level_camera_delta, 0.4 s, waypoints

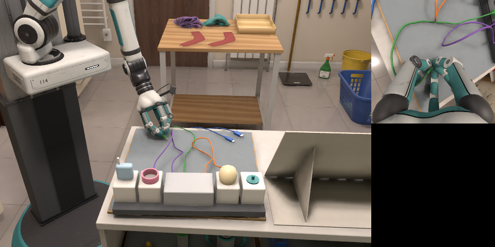R -83 673 1028, 39 77 -51, -90 20 -39, 7, tips 0 -10 144, 9 -3 144, 5 8 143, -5 14 145, -12 -7 145. Base. Camera 1560, 0 53 85, 100 0 0

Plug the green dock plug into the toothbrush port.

R508444492498502499493t500506496i490503494m495492494r504486492l512508492 B500500500
